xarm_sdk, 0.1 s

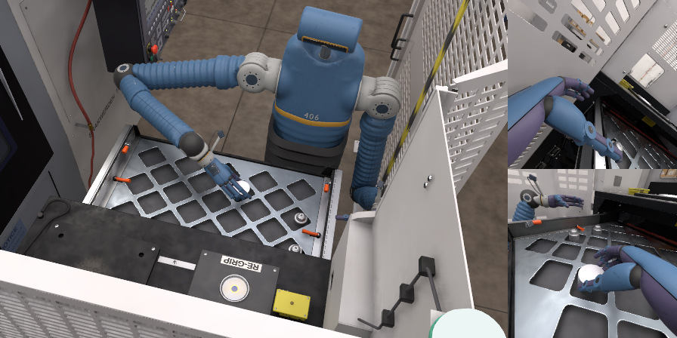R 385 -215 41, -34 52 -79, 81 59 4, 66, tips 17 34 147, 24 126 137, 6 105 142, -11 98 137. L 554 192 117, 50 -86 -10, -86 -50 -5, 116, tips 15 27 139, 23 -111 142, 6 -111 142, -11 -111 137. Camera 1445 -19 1460, -62 -8 -78, -22 97 7
right.set_servo_cartesian([385.0, -215.2, 41.4, 177.0, -38.1, 127.9])
right.set_gripper_position(483)
right.move_thumb(17.2, 34.2, 147.5)
right.move_index(24.0, 125.6, 137.3)
right.move_middle(5.5, 104.9, 142.0)
right.move_ring(-11.3, 98.3, 137.1)
left.set_servo_cartesian([554.1, 191.7, 117.1, -150.8, -83.7, -89.0])
left.set_gripper_position(850)
left.move_thumb(15.1, 26.8, 138.8)
left.move_index(23.1, -110.9, 142.2)
left.move_middle(6.0, -110.8, 142.1)
left.move_ring(-10.6, -111.5, 137.5)

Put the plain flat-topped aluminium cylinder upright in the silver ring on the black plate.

right.set_servo_cartesian([384.2, -215.1, 43.7, 177.1, -38.1, 127.9])
right.set_gripper_position(380)
right.move_thumb(10.5, 65.5, 138.5)
right.move_index(24.0, 125.8, 137.2)
right.move_middle(6.4, 87.5, 141.9)
right.move_ring(-9.0, 82.9, 137.4)
left.set_servo_cartesian([554.2, 191.6, 117.1, -150.3, -83.7, -89.4])
